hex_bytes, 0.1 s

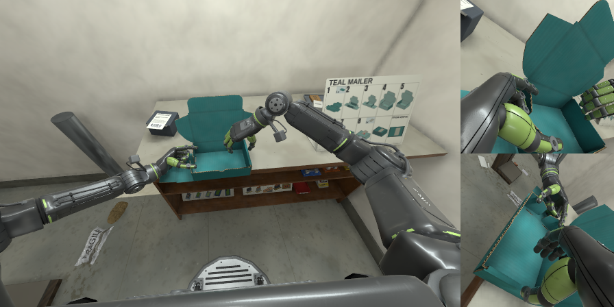R 39 438 408, 0 99 15, -99 2 -11, 57, tips 15 10 124, 21 83 125, 4 82 125, -13 83 122, -28 85 109. L -143 471 394, 98 17 8, 8 2 -100, 55, tips 24 1 125, 19 -94 127, 6 -44 73, -10 -40 65, -21 -40 58. Base. Head -4 49. Camera 1351, 0 75 66, 100 0 0

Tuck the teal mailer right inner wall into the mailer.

7F586B80A7EB87B81C67B8008008008008008008008008008008008008008008007FC7FB7FE80080080066D800800800800800800800800800800800800800800800800800800800800
